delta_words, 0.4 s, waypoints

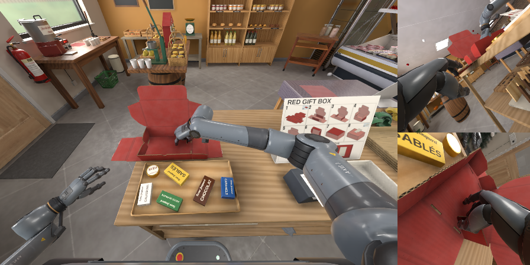R -63 533 460, 11 93 35, -99 14 -6, 24, tips 17 36 124, 29 105 123, 6 49 114, -15 79 121. L -450 605 266, 42 66 62, -37 75 -55, 57, tips 17 -38 124, 31 -120 117, 6 -105 120, -17 -93 115. Base. Head 0 46. Camera 1381, 0 72 70, 100 0 0

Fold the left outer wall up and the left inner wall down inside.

R right 1 down 10 away 1 tipright 2 close 15t499512496i500501500m500491492r500500500 L right 8 down 41 away 26 tipaway 1 tipright 1 open 2t500499500i500501500m500493502r500494501 B500500500
